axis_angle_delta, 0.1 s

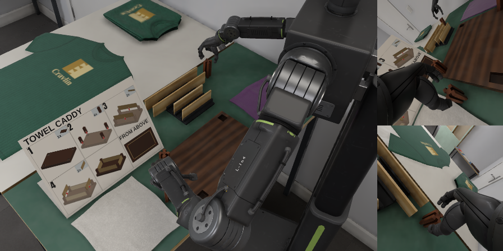R 523 -384 113, -1 0 -100, 100 -6 -1, 50, tips 13 8 104, 19 70 105, 6 71 105, -9 34 55, -18 33 50. L 371 234 114, 1 0 -100, -60 80 0, 49, tips 12 -8 104, 20 -70 105, 6 -70 105, -9 -34 55, -18 -33 50. Base. Camera 7 800 1106, 31 -60 -74, -89 -46 0

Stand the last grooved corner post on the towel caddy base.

right position: 0.8 -1.6 -0.1; rotation: -0.33 -0.75 -0.57 0.7; gripper: 5.0; thumb: 0.0 0.0 0.0; index: 0.0 0.0 0.0; middle: 0.0 0.0 0.0; ring: 0.0 0.0 -0.1; little: -0.1 0.0 0.0
left position: -0.1 0.0 -0.2; rotation: -0.06 0.47 -0.88 0.3; gripper: 4.9; thumb: 0.0 0.0 0.0; index: 0.0 0.0 0.0; middle: 0.0 0.0 0.0; ring: 0.0 0.0 0.0; little: 0.1 0.0 -0.1
base: 0.0 0.0 0.0
